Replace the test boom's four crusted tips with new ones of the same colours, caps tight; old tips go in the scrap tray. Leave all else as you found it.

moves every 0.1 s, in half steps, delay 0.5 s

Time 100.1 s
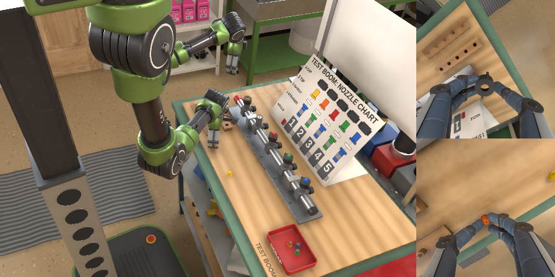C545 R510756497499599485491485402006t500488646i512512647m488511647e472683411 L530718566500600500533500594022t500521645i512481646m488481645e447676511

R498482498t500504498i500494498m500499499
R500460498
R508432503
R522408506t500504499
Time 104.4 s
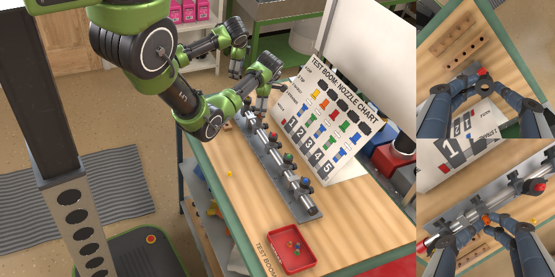C545 R552729511498599485490485402003t500489645i512514648m488503645e496671435 L533718557500600500539500592023t500521645i512481646m488481646e447677509

R515458417500516500500 L506498480500490500500
R522476387500522500500 L513498461500480500500
R526492366498526502500 L523498440500470500500
R528496358498528502500 L529498426500462500500
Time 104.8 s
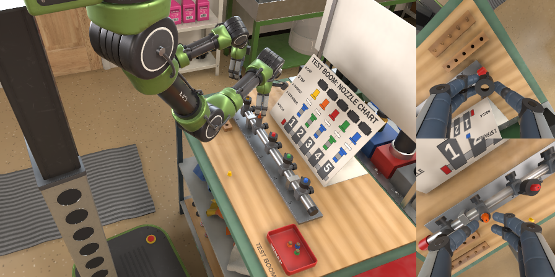C545 R552725511498599485490485402023t500479645i512521647m488518646e496671435 L533718558500600500539500592023t500521645i512481646m488481646e447677509

R530498358500528500500 L531498420500458500500
R528498360500528500500 L531498418500456500500
R528498362498528500500 L531498420500456500500
R526496366498526500500 L531498420500456500500
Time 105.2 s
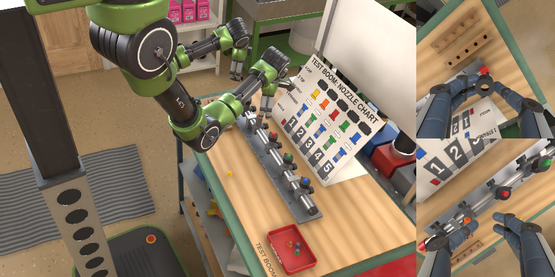C545 R555719497497599486480485403024t500479645i512521647m488520646e494674428 L534719554500600500532500595023t500521645i512481646m488481646e448677508

R524496382498524500500 L531498420500456500500
R518498403498518500500 L531498418500456500500
R511498439498512500500 L531498418500456500500
L531498420500456500500
